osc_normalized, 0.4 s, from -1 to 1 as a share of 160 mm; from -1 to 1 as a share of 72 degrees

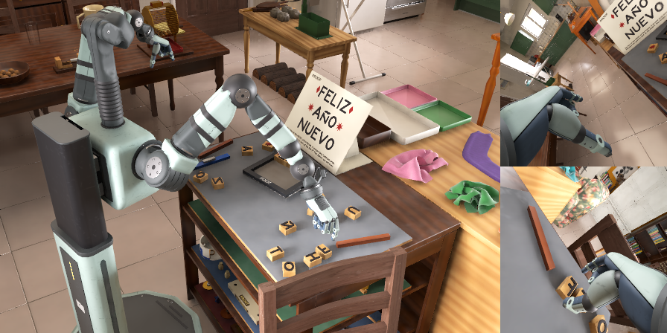R 375 -545 85, -1 0 -100, -10 -100 0, 36, tips 12 6 105, 13 73 105, 5 36 62, -8 33 55. L 467 311 332, 0 0 -100, -100 0 0, 60, tips 13 11 103, 13 -88 104, 5 -37 62, -8 -34 55. Base. Camera -630 -1229 1108, 59 58 -55, 70 -71 0

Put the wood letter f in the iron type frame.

[-0.073, -0.079, -0.113, -0.002, -0.006, -0.056, 0.11, 0.000, 0.000, 0.000, 0.000, 0.000, 0.000, 0.000, 0.000, 0.000, 0.000, 0.000, 0.000, 0.000, 0.000, 0.000, 0.000, 0.000, 0.000, -0.50, 0.000, 0.000, 0.000, 0.000, 0.000, 0.000, 0.000, 0.000, 0.000, 0.000, 0.000, 0.000, 0.000, 0.000, 0.000]
